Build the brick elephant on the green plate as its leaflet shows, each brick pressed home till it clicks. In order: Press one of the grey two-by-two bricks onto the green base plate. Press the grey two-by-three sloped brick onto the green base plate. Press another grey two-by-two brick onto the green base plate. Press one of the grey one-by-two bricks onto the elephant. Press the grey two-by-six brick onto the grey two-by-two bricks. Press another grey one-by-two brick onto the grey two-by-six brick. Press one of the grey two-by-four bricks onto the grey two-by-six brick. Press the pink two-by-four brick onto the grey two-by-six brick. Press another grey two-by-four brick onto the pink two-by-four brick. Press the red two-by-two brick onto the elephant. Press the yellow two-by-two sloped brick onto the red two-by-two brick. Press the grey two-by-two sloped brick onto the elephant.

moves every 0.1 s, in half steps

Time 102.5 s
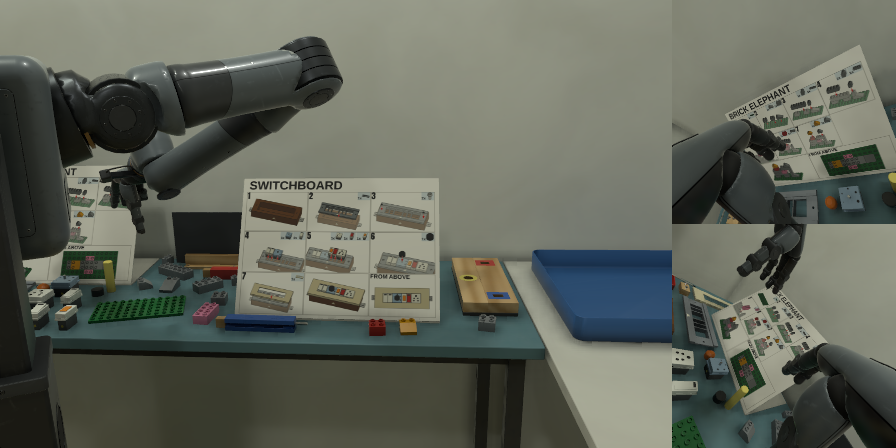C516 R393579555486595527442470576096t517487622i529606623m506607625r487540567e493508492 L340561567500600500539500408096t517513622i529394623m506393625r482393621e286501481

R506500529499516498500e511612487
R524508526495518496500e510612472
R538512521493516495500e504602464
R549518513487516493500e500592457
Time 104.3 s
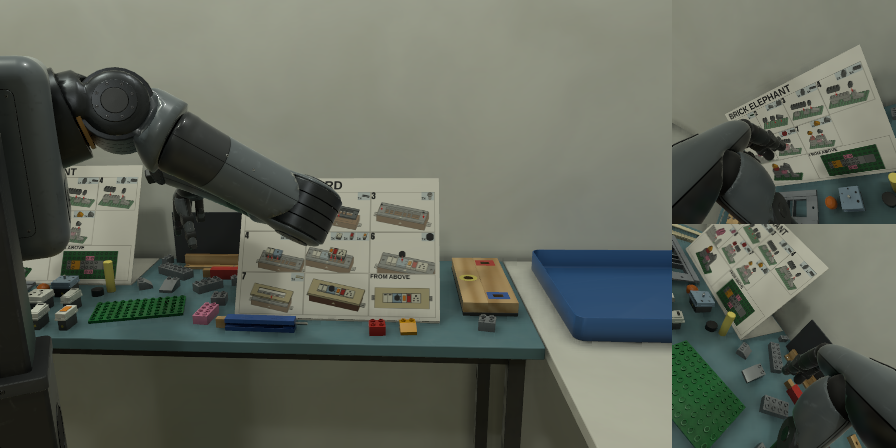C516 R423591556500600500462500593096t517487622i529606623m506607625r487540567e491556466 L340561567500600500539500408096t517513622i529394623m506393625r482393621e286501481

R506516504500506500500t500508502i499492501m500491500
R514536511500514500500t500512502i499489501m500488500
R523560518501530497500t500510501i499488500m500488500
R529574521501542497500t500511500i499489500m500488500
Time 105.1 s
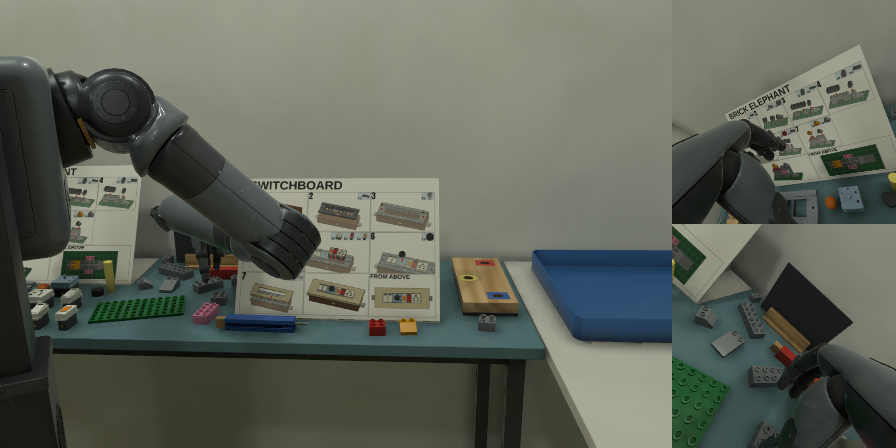C516 R431612562500600500497500600056t517509624i527581625m506582625r487540567e482568463 L340561567500600500539500408096t517513622i529394623m506393625r482393621e286501481

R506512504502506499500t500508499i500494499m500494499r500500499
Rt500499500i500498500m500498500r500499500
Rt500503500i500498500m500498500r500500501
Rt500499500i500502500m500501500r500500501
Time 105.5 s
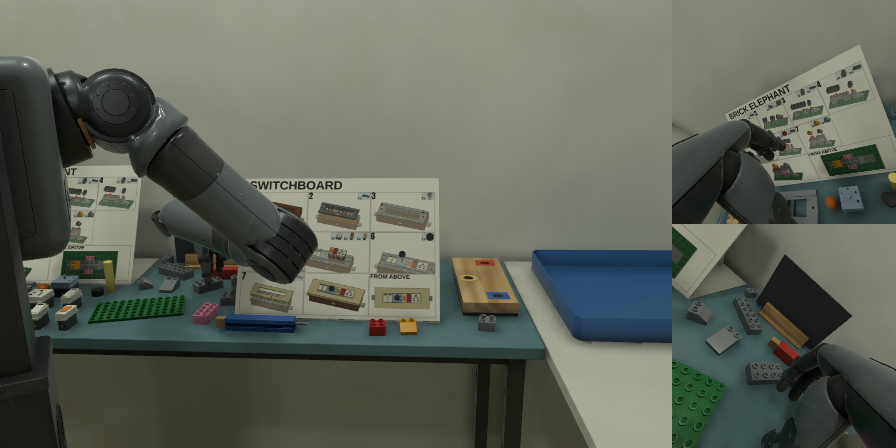C516 R432614563500600500501500600047t517515624i526578625m506578624r487540567e481569462 L340561567500600500539500408096t517513622i529394623m506393625r482393621e286501481

Ri500501500m500501500
R504502498499500498500
R513504495499500494500
R527510491501500484500
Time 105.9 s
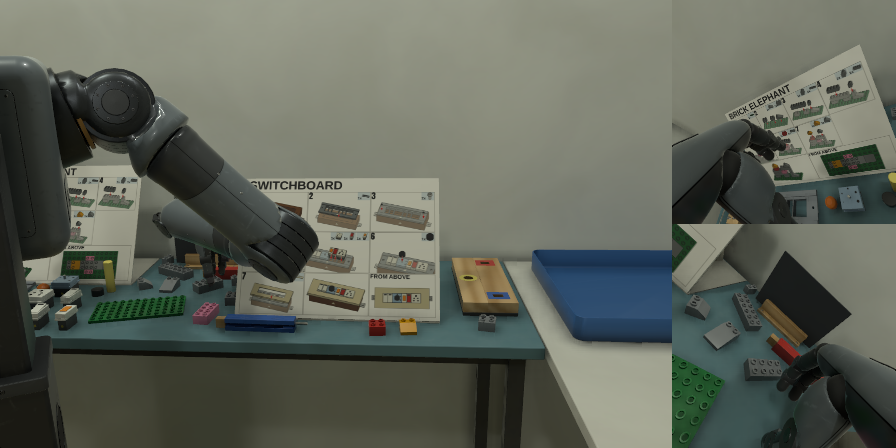C516 R435615562504600500501500600047t517515624i526579625m506578624r487540567e482569462 L340561567500600500539500408096t517513622i529394623m506393625r482393621e286501481

R538520487500500473500
R536532486500500473500
R520542492500500482500
R507540496
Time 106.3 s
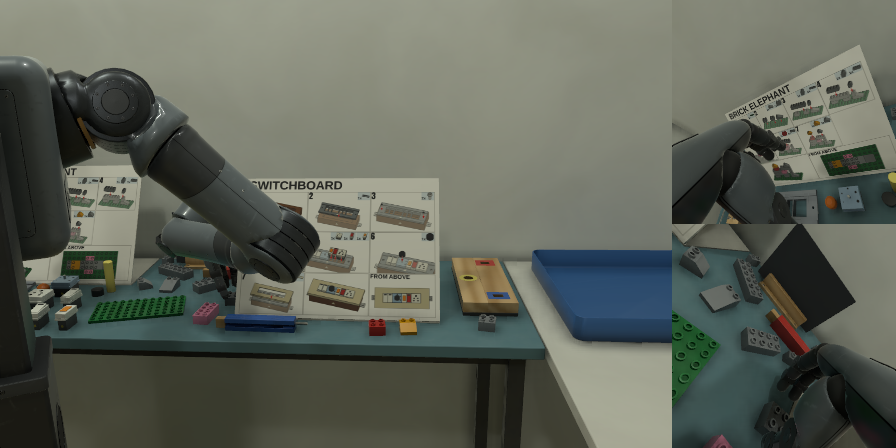C516 R441623560520598500502500600047t517515624i526579625m506579624r487540567e482568461 L340561567500600500539500408096t517513622i529394623m506393625r482393621e286501481

R502528499
R500516500
hold
R500502500
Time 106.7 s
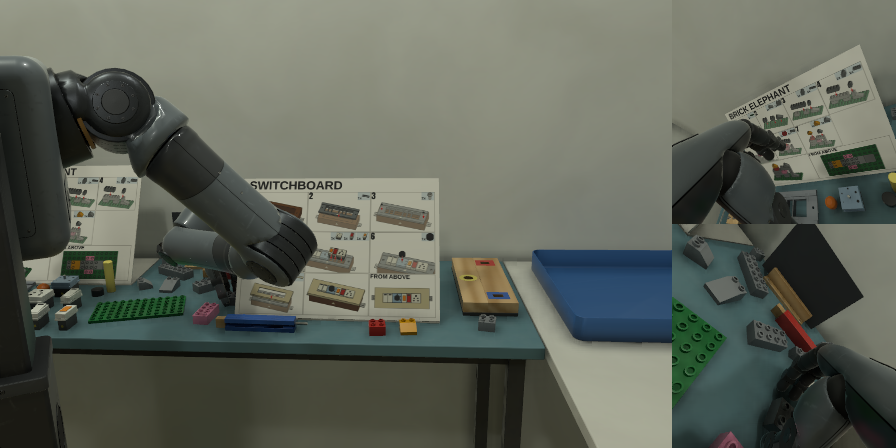C516 R441626560520598500502500600047t517515624i526579625m506579624r487540567e481569461 L340561567500600500539500408096t517513622i529394623m506393625r482393621e286501481

R500500500
hold
Rt500506500i499495500m500495500
Rt500511500i499489500m500489500
Rt500512500i499488500m500488500
Rt500510498i500496499m500496499r500500499
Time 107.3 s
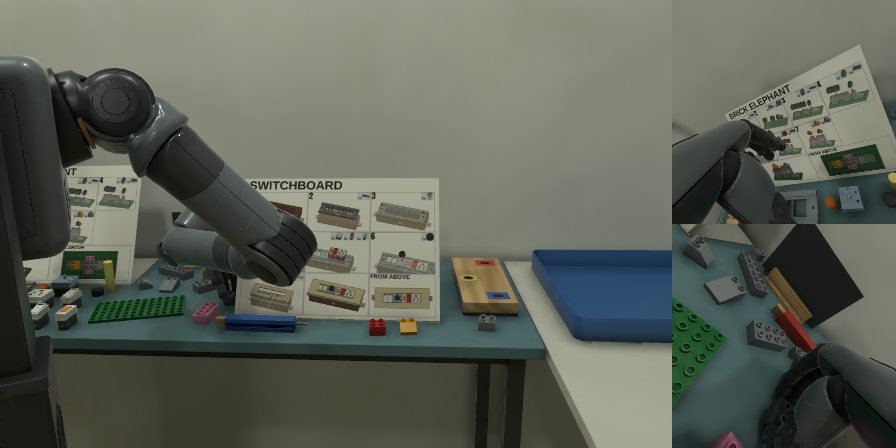C516 R441626560520598500501500600029t517524624i526569625m506569625r487540567e481569461 L340561567500600500539500408096t517513622i529394623m506393625r482393621e286501481

Rt502523493i499490497m500490496r500500497
Rt504536486i499483495m500484493
Ri499482494m500483493r500500497
Ri499482495m500481493r500500497
